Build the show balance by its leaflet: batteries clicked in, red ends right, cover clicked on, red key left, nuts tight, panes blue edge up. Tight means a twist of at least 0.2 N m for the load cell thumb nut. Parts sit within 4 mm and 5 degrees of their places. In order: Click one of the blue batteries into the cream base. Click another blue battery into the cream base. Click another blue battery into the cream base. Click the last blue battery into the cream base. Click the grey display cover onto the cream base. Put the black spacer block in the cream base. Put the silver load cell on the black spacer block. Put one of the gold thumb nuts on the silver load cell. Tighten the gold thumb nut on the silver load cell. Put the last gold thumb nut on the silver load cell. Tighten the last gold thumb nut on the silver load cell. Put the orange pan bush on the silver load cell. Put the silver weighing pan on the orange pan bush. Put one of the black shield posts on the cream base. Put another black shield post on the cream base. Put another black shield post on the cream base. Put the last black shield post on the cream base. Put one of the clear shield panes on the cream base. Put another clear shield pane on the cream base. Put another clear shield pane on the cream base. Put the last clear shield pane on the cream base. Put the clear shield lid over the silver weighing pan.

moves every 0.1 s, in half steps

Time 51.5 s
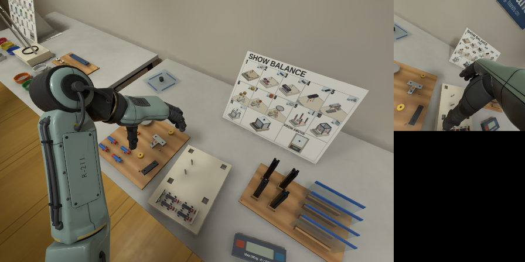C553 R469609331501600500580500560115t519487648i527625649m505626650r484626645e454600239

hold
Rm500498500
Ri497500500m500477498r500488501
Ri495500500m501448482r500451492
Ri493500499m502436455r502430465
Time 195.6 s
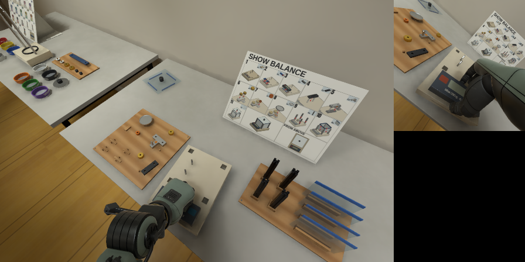C553 R482654294500600500549500587032t519521649i519591650m508554576r486551567e456580183

R500504500
R500506500
R500508500
R500510500
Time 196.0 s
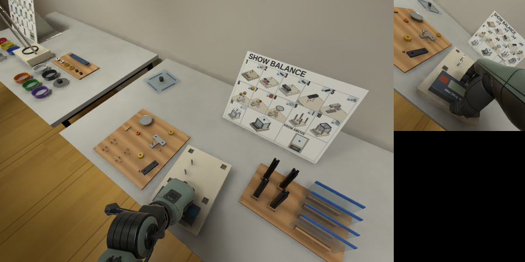C553 R482655295500600500549500587032t519521648i519590650m508554576r486551567e456580183

R500512500
R500514500
R500516500
R499518497
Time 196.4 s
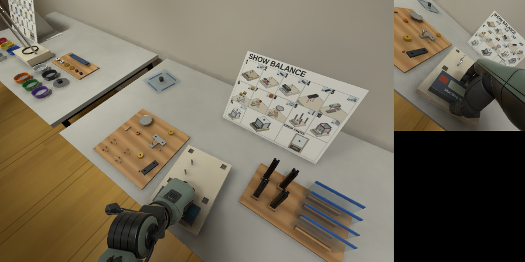C553 R482655295500600500549500587032t519520648i519590650m508554576r486551567e456580184

R501500503
R500500500
hold
hold
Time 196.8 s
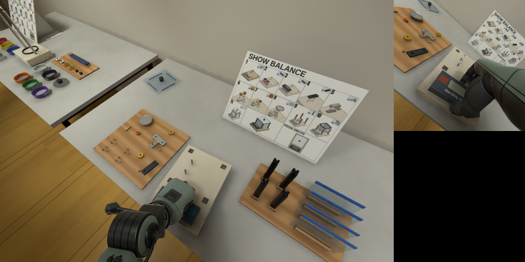C553 R482655295500600500549500587032t519521648i519590650m508554576r486551567e456580183

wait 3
R498502499
hold
R500500500
hold
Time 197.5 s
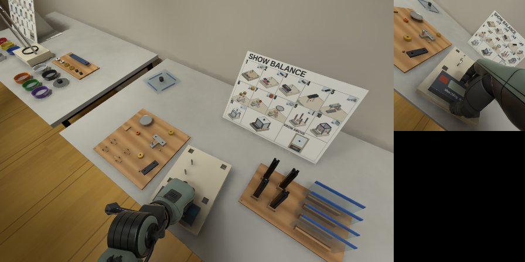C553 R482655295500600500549500587032t519521648i519590650m508554576r486551567e456580183

R500498500
hold
R500496500
hold
R500494500
hold
R500500500
hold
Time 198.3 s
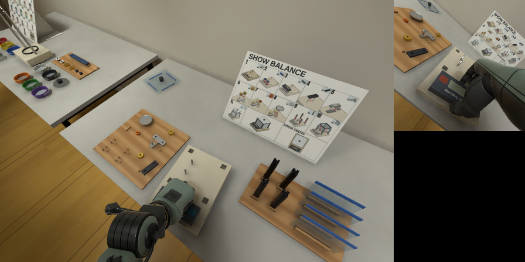C553 R482655295500600500549500587032t519521648i519590650m508554576r486551567e456580183

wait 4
Rt502520496i503480496
Rt501506499i501494499
Rt500499500i500501500
hold
hold
Rt500499500i500501500
Rt500497500i500503500
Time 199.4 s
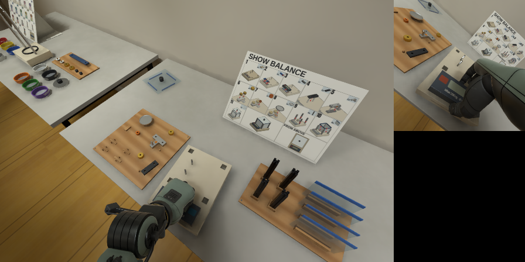C553 R482655295500600500549500587036t519518648i519593650m508554576r486551567e456580183

Rt500493500i500507500m500499504r500499504
Rt500492500i500509500m500498508r500499506
Rt500495500i500506500m500498509r500499506
Rm500500507r500499507
